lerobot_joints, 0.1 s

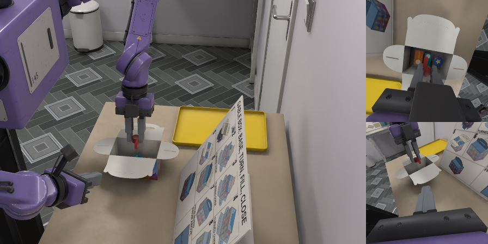R joints 26 116 110 143 12 -27 56, 310 -223 141, 37 79 -50, 91 -42 0, 0. L joints 112 18 59 118 -66 -57 16, 360 -19 111, 0 -19 -98, -100 0 0, 21. Torso joints 771. Base. Camera 601 -916 837, -10 80 -59, 99 12 0
{"right_j1.pos": 25.7, "right_j2.pos": 115.8, "right_j3.pos": 109.8, "right_j4.pos": 143.1, "right_j5.pos": 12.3, "right_j6.pos": -27.2, "right_j7.pos": 56.0, "right_grip.pos": 0, "left_j1.pos": 112.4, "left_j2.pos": 18.4, "left_j3.pos": 58.7, "left_j4.pos": 118.1, "left_j5.pos": -65.6, "left_j6.pos": -56.7, "left_j7.pos": 16.4, "left_grip.pos": 23, "t1.pos": 771.0, "forward.pos": 0.0, "left.pos": 0.0, "turn_left.pos": 0.0}

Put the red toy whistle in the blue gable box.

{"right_j1.pos": 25.7, "right_j2.pos": 115.8, "right_j3.pos": 109.8, "right_j4.pos": 143.1, "right_j5.pos": 12.3, "right_j6.pos": -27.2, "right_j7.pos": 56.0, "right_grip.pos": 0, "left_j1.pos": 112.1, "left_j2.pos": 17.7, "left_j3.pos": 58.3, "left_j4.pos": 117.9, "left_j5.pos": -66.5, "left_j6.pos": -56.1, "left_j7.pos": 17.0, "left_grip.pos": 20, "t1.pos": 771.0, "forward.pos": 0.0, "left.pos": 0.0, "turn_left.pos": 0.0}
